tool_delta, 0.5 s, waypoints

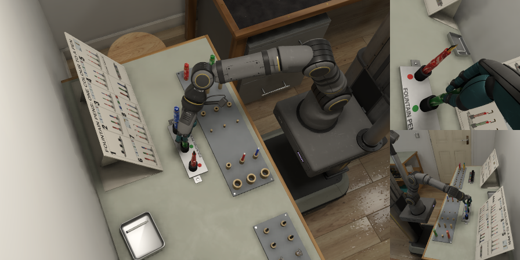R 11 1193 544, -1 100 -1, -49 -1 -87, 4, tips 13 32 104, 17 47 105, 3 49 106. Base. Camera 2148, 3 90 43, 100 -3 0

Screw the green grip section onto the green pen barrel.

R500501499500500530496t503526486i499483492m501488494 B500501500
